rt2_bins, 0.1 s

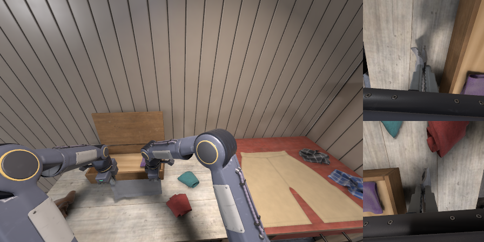R 442 101 165, 0 0 -100, -100 0 0, 6. L 442 329 168, 0 0 -100, 100 0 0, 4. Base. Camera 61 -5 797, 83 -6 -56, -8 -100 0

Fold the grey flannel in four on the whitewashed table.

0 135 128 127 128 128 128 239 136 127 126 129 128 127 252 128 128 128
